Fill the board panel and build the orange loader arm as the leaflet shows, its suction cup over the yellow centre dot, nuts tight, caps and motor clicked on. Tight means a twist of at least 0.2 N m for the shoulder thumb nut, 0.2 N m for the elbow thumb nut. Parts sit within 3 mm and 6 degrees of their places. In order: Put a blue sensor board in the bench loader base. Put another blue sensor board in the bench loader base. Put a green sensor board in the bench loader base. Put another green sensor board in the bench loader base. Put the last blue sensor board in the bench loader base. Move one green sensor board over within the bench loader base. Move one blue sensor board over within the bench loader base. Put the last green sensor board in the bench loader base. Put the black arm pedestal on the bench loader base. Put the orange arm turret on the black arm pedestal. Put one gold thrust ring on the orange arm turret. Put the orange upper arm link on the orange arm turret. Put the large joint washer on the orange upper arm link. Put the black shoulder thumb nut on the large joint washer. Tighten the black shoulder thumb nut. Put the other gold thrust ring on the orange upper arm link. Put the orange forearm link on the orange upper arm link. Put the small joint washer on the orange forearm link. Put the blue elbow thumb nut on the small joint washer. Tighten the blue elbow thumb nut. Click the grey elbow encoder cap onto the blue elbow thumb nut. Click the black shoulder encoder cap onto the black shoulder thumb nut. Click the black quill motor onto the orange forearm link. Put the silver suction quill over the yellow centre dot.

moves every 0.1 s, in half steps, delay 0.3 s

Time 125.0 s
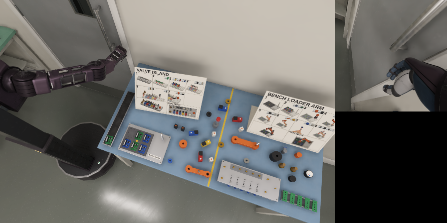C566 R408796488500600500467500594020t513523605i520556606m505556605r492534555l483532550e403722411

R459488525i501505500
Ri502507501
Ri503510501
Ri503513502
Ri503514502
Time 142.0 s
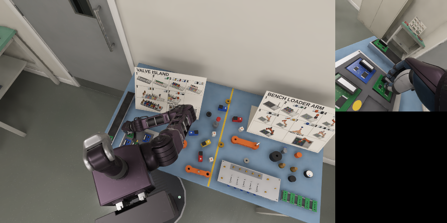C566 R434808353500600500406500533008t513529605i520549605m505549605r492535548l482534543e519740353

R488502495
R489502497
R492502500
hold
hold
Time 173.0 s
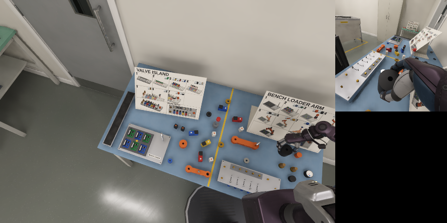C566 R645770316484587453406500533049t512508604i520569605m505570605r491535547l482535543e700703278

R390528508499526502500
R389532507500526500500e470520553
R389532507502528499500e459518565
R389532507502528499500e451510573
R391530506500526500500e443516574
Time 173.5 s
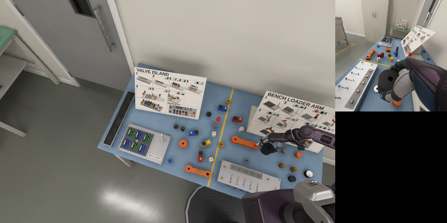C566 R619773318475587457415501552049t512508604i520569605m505570605r491535547l482535542e695707287

R395528505501522502500e445546552
R401526505501522502500e451576525
R416524505502522501500
R430520504502520501500
R451516502502514499500
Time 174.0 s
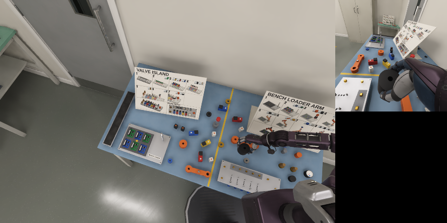C566 R594780319467586462426501567049t512508604i520569605m505570605r491535547l482535542e684711301

R467512502502508499500
hold
hold
hold
hold
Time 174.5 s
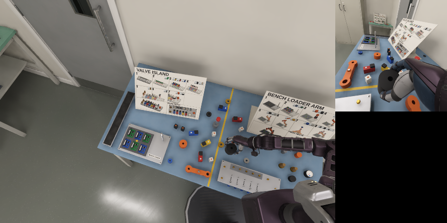C566 R580784320462586467435500576049t512508604i520569605m505570605r491535547l482535542e675727302

Rt502516498r500501500
hold
R498500499
hold
hold
hold
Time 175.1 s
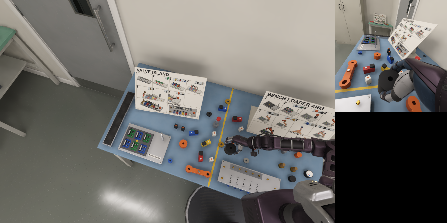C566 R580784320462587468435500576049t512508604i520569605m505570605r491536547l482535542e675728302

B501504500
B504513499
B508525499
R489500499499500498500 B512536499
B515545498
B517552497
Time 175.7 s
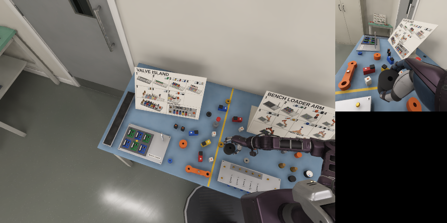C566 R576784321461587468435499576049t513508604i520569605m505570605r491536547l482535542e669728303

B518558497
B519562498
B520562498
B520562497
B519558497
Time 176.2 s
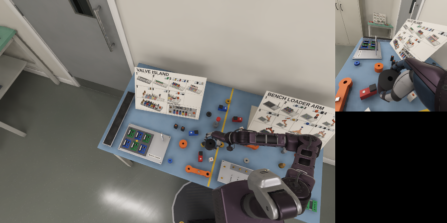C566 R546784329462587468436500577049t513508604i520569605m505570605r491536547l482535542e641728310

B518554498
B515547498
B512538498
B509528499
B506517499
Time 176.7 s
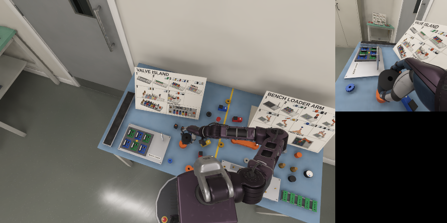C566 R516785337462587468436500577049t513508604i520569605m505570605r491536547l482535542e611728317

hold
hold
hold
hold
hold
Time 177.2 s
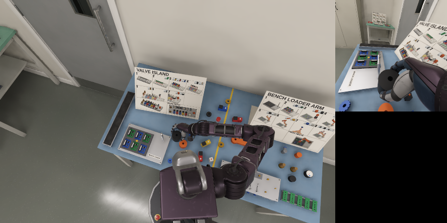C566 R508784339462587468437500577049t513508604i520569605m505570605r491536547l482535542e603728319

R496496499
R496478499
R492456500500502500500
R475438501500506500500
R454428501500510500500
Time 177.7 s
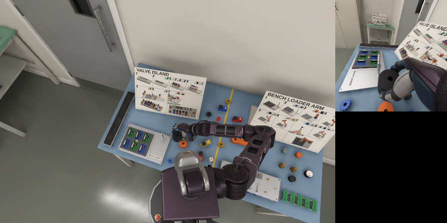C566 R508784339462587468437500577049t513508604i520569605m505570605r491536547l482535542e603728319

R432436504500516500500
R420452505500518500500t500516498
R422472505500518500500e428528532
R434490503500516500500e436526524
R458506500500510500500e457522511
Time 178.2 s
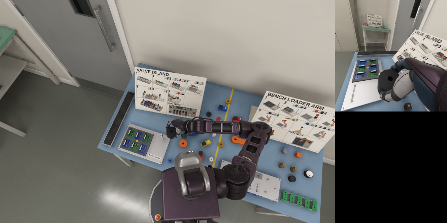C566 R498769340459587472444500583049t513508604i520569605m505570605r491536547l482535542e598727323

R479514498502506499500e479518500
R493512498
hold
R498500499
hold
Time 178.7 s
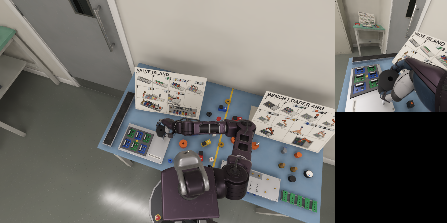C566 R486769341456587476453500588049t512508604i520569605m505570605r491536547l482535542e585734328

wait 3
R498502499
R496506499
R496510499
R498510499
R498510499
R499512498500500500500
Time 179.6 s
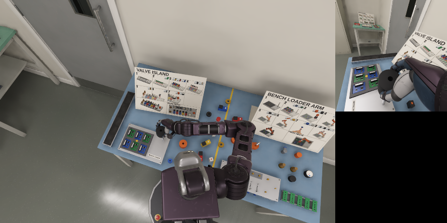C566 R486770341456587476452500588049t512508604i520569605m505570605r491536547l482535542e584735328

R499512498
R498508499
R498504499t502516498
hold
hold
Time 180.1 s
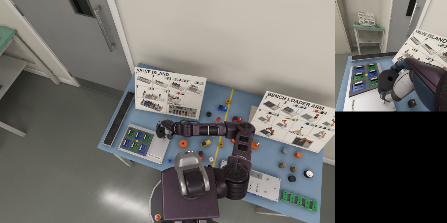C566 R486773341456587476452500588049t512508604i520569605m505570605r491536547l482535542e584736327

hold
R498518499
R498540499
R498554499
R498558499501500502500
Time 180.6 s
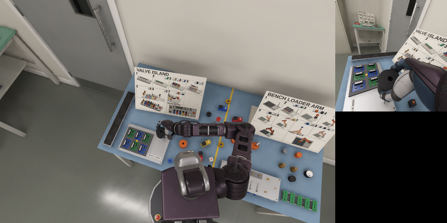C566 R486774341456587476452500588049t512508604i520569605m505570605r491536547l482535542e584737326

R498560499
R498562499e493522483
R496562499
R496562499
R498560499
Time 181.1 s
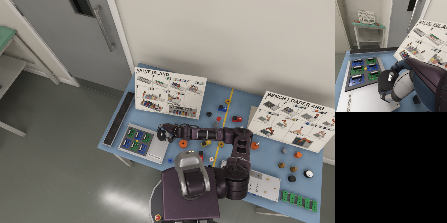C566 R486789341456586476452500588049t512508604i520569605m505569605r491536547l482535542e583743321

R498558499
R498546499
R498532499
R498516499
hold
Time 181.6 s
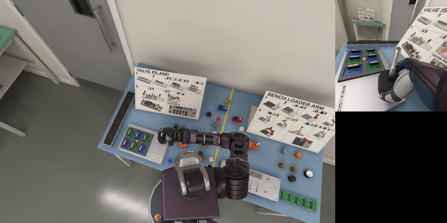C566 R486803341456586476452500588049t512508604i520568605m505569605r491536547l482535542e581748317

hold
R498500499t501513499i500495500m501494499
Rt500504500i500498500m500498500
Rt500499500i500501500m500501500
Rt500497500i500503500m500503500
Rt500495500i500505500m500505500
Rt501488500i500513500m500513500r500498502l500499501
Rt501491500i500511500m500510500r500499503l500499504
Rt501495500r500498506
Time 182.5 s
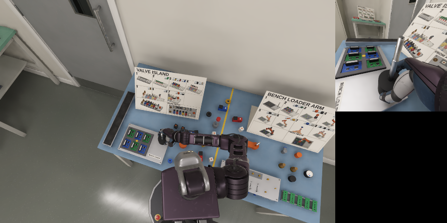C566 R486806341456586476452500588053t512505604i520570605m505571605r491536547l482535542e580750316

Rl501499505
R498500499t500501500r500500502
Rr500500502l501499503
hold
Rr500500502
